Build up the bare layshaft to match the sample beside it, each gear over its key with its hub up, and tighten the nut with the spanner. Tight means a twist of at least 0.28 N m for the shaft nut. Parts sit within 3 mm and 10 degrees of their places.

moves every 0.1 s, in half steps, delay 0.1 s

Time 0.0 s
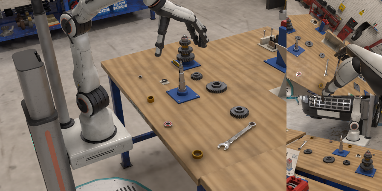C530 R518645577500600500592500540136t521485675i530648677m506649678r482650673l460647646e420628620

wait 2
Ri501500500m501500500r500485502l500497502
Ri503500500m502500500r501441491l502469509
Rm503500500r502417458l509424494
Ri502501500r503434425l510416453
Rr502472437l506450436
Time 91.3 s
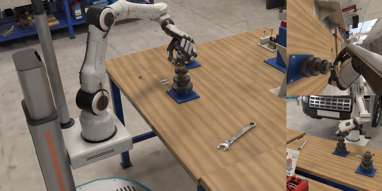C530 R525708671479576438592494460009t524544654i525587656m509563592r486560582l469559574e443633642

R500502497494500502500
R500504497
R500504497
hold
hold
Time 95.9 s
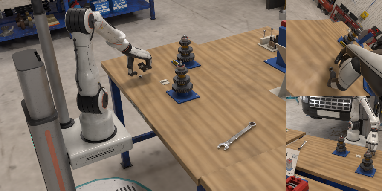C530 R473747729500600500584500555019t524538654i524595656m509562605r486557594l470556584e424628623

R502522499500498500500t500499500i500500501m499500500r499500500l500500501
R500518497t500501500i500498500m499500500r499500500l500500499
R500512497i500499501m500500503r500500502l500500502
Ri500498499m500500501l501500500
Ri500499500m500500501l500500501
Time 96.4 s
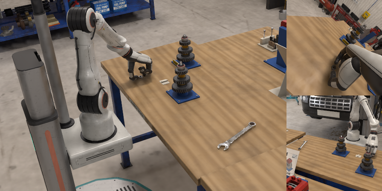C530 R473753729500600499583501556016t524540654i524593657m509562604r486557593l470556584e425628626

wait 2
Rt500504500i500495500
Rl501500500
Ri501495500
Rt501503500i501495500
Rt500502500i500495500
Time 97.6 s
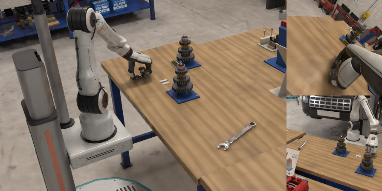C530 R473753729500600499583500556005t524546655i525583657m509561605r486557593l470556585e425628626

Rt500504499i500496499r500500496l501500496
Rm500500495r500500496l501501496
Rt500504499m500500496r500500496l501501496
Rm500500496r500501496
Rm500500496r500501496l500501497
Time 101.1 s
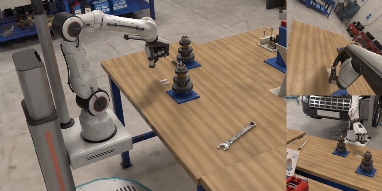C530 R495724706500600500528500596004t524547654i526582657m509563592r486560581l469559574e414628610

R553456448497456500500
R561450439496450501500
R566444432497444503500
R570440428497440503500
R567446431494442502500t501504499
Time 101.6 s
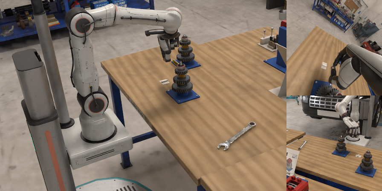C530 R511709691502600502482498598004t524547654i526582657m509563592r486560581l469559574e424628618

R564454433494446502500
R556472443494452502500
R544498453494462502500
R528520468493474504500
R515530481494484502500
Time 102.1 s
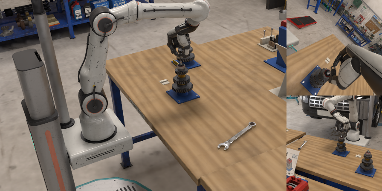C530 R525702676502600503441499581003t525547655i526582657m509563592r486560581l469559574e447631624

R503526495
hold
hold
R497498497
hold
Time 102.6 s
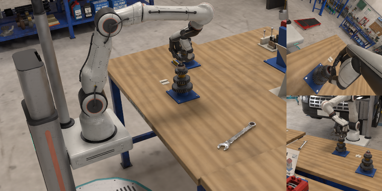C530 R526706675501600501438500578003t525547655i526582657m509563592r486560581l469559574e451632625

hold
R500500500494500500500
R500500503492500499500
R498500504493500498500
R497500500495500497500
hold
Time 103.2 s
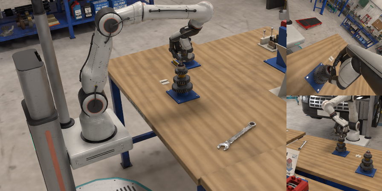C530 R526706675501600496438504578003t525547655i526582657m509563592r486560581l469559574e452633626

hold
hold
R497498500
R497500500
hold
R499502498
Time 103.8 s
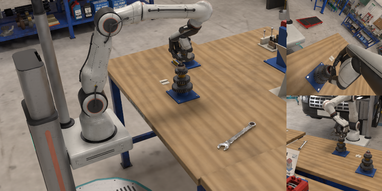C530 R526706675502600495438506578003t525547655i526582657m509563592r486560581l469559574e451632626

hold
R499502498
R499502498
R499504498
hold
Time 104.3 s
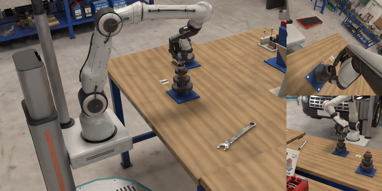C530 R526707675502600495438505578003t525547655i526582657m509563592r486560581l469559574e451633626

hold
hold
R497502500
R498508501
hold
R497504500500502500500t501505498i500496498
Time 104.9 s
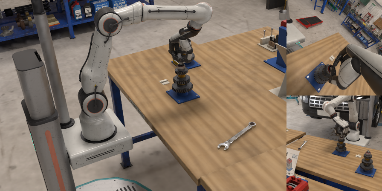C530 R526708675502600495438506578003t525547654i526581657m509563592r486560581l469559574e451633626

R499504498500516500500
R500504500500534500500
R500504497500552500500
R500504497500568500500
R500504497502576499500
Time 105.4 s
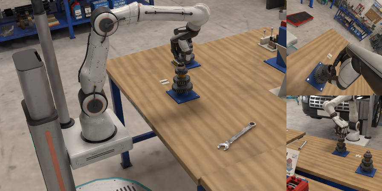C530 R527708675500600494458506591004t525547654i526581656m509563592r486560581l469559574e446631624

R500502497502578499500
R499502496502580499500
R499502496502580496500
R499502496500574494500
R499502496500566497500
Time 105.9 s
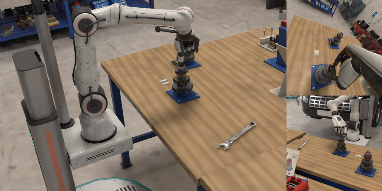C530 R527709674495600495530506595004t525547654i526581656m509563592r486560581l469559574e426628619

R499502498500550497500
R499502498500534497500
R499502498500518497500
hold
hold
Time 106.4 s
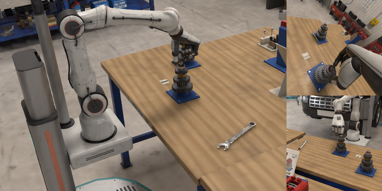C530 R527709673494600498566506575004t525547654i526581657m509563592r486560581l469559574e415628616

R500504500t501504499i500497499
R500506500t500501500i500499500
Rt500499500i500501500
Ri500502500
Rt500498500i500503500
R499504498t500497500i499503500
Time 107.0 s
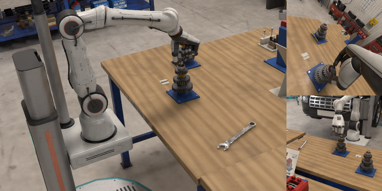C530 R527709673495600497566505575006t524546654i526582657m509563592r486560581l469559574e415628615

R496496498503500495500t500494501i499507500m500500502r500499502l500499502
R493488495504500489500t499488502i498512500m500499507l501497504
R491482489503500492500t498486505i498515500m500500509r501496505l501497505
R489484488t495486513i497516510m500500508r500496505l501497504
R487486485t497488518i497516521m500500506r500497505l501498504
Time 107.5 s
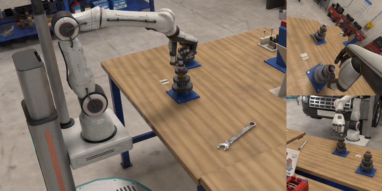C530 R526707672500600500566500575028t523531658i523599657m509562600r486557586l470555578e411628614

R483492483t501487515i499511517r500500503l500500502
R480494480t501483508i500514508m500500502r500500503l500500502
R479498479t501483503i501517502r500501502l500500502
R480498480t500486500i500517500m500500501r500501502l501500502
R483498483i500509500r500501502l500501502
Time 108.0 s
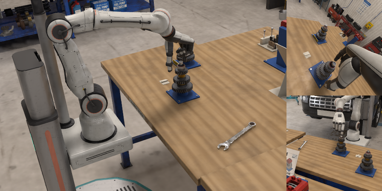C530 R521705667500600500566500575067t522505677i521626678m509562605r486556591l470554583e404630613

R491500489t500497500r500501502
Rt499499500l500501501
hold
hold
R493498492
